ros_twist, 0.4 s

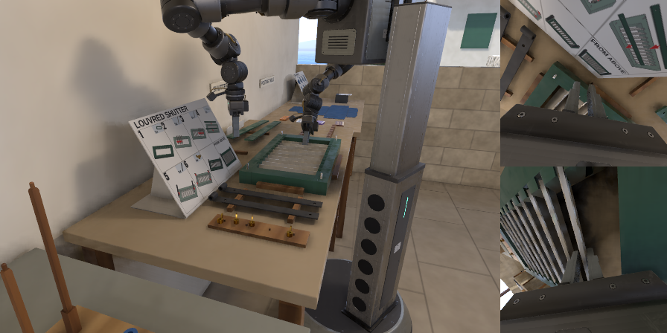R 293 -1 32, -28 50 -82, 41 -71 -57, 15. L 302 380 159, 0 0 -100, 84 -54 0, 15. Base. Camera -545 1032 446, 71 -60 -37, -65 -76 0

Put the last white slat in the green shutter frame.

right_twist: {linear: {x: 0.027, y: -0.044, z: 0.081}, angular: {x: 0.00, y: 0.00, z: 0.00}}
right_gripper: {position: 0.015}
left_twist: {linear: {x: 0.000, y: 0.000, z: 0.000}, angular: {x: 0.00, y: 0.00, z: 0.00}}
left_gripper: {position: 0.015}
cmd_vel: {linear: {x: 0.000, y: 0.000}, angular: {z: 0.000}}
